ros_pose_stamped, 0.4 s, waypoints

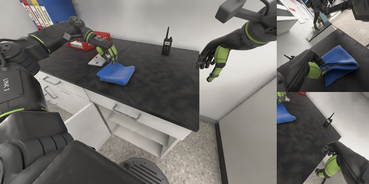R 450 -58 1015, 0 1 -100, 93 38 1, 62, tips 15 8 124, 21 85 126, 4 85 125, -13 86 122, -27 88 109. L 473 380 944, 5 -29 -96, -16 94 -30, 0, tips 17 -42 122, 20 -59 126, 4 -57 125, -13 -52 121, -28 -54 109. Camera 95 36 1195, 64 30 -71, 42 -91 0
right_pose: {position: {x: 0.4503, y: -0.0578, z: 1.0146}, orientation: {x: -0.559, y: -0.829, z: -0.004, w: 0.001}}
right_gripper: {position: 0.0621}
right_thumb: {thumb_x: 0.0146, thumb_y: 0.0080, thumb_z: 0.1241}
right_index: {index_x: 0.0210, index_y: 0.0850, index_z: 0.1256}
right_middle: {middle_x: 0.0038, middle_y: 0.0853, middle_z: 0.1253}
right_ring: {ring_x: -0.0128, ring_y: 0.0863, ring_z: 0.1220}
right_little: {little_x: -0.0274, little_y: 0.0884, little_z: 0.1095}
left_pose: {position: {x: 0.4732, y: 0.3795, z: 0.9437}, orientation: {x: -0.082, y: 0.985, z: -0.149, w: 0.011}}
left_gripper: {position: 0.0004}
left_thumb: {thumb_x: 0.0167, thumb_y: -0.0423, thumb_z: 0.1222}
left_index: {index_x: 0.0202, index_y: -0.0587, index_z: 0.1259}
left_middle: {middle_x: 0.0037, middle_y: -0.0566, middle_z: 0.1247}
left_ring: {ring_x: -0.0127, ring_y: -0.0518, ring_z: 0.1215}
left_little: {little_x: -0.0277, little_y: -0.0538, little_z: 0.1091}

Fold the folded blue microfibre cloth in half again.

right_pose: {position: {x: 0.4502, y: -0.0580, z: 1.0146}, orientation: {x: -0.559, y: -0.829, z: -0.004, w: 0.001}}
right_thumb: {thumb_x: 0.0146, thumb_y: 0.0081, thumb_z: 0.1242}
right_index: {index_x: 0.0210, index_y: 0.0852, index_z: 0.1256}
right_middle: {middle_x: 0.0039, middle_y: 0.0855, middle_z: 0.1253}
right_ring: {ring_x: -0.0127, ring_y: 0.0865, ring_z: 0.1220}
right_little: {little_x: -0.0273, little_y: 0.0885, little_z: 0.1097}
left_pose: {position: {x: 0.4751, y: 0.3706, z: 0.9560}, orientation: {x: -0.082, y: 0.985, z: -0.149, w: 0.011}}
left_gripper: {position: 0.0000}
left_thumb: {thumb_x: 0.0185, thumb_y: -0.0636, thumb_z: 0.1120}
left_index: {index_x: 0.0202, index_y: -0.0409, index_z: 0.1189}
left_middle: {middle_x: 0.0041, middle_y: -0.0500, middle_z: 0.1216}
left_ring: {ring_x: -0.0127, ring_y: -0.0513, ring_z: 0.1215}
left_little: {little_x: -0.0277, little_y: -0.0533, little_z: 0.1091}
